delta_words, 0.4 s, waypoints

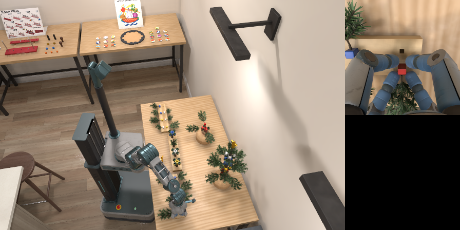R 20 1620 529, 0 100 0, -56 0 -83, 22, tips 0 -21 158, 20 0 157, 0 20 157, -20 0 158. Base. Camera 1665, -1 77 63, 100 1 0

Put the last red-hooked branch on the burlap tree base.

R up 3 tipaway 0 close 22t500505500i493500500m500497500r502500499 B500500500
